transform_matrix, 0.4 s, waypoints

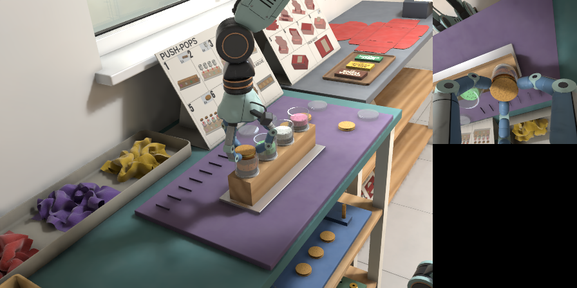R 415 262 132, 0 0 -100, 79 62 1, 43, tips 0 -33 134, 28 14 133, -22 11 133. Base. Camera -99 985 651, 55 -68 -48, -81 -58 -10
matrix: -0.618 0.786 0.004 0.415 0.786 0.618 0.004 0.262 0.000 0.006 -1.000 0.132; gripper: 0.043; thumb: 0.000 -0.033 0.134; index: 0.028 0.014 0.133; middle: -0.022 0.011 0.133
base: 0.000 0.000 0.000

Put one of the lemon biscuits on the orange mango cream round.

gripper: 0.059; thumb: 0.000 -0.041 0.140; index: 0.031 0.018 0.137; middle: -0.032 0.018 0.137
